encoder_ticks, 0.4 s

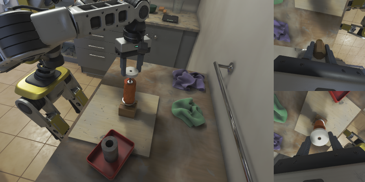R joints 123 22 -104 83 -60 93 100, 457 -80 241, -1 0 -100, -67 -74 0, 54. L joints 149 35 -124 99 -44 91 140, 386 171 298, 0 0 -100, -100 -2 0, 31. Torso joints 380. Base. Camera 594 -552 572, -17 73 -66, 95 29 8
3445,2294,865,2988,1369,3111,3190,54,3748,2447,641,3170,1544,3088,3646,31,380,0,0,2048

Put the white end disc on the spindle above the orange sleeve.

3439,2297,862,2996,1364,3102,3194,44,3748,2447,642,3170,1544,3088,3646,22,380,0,0,2048
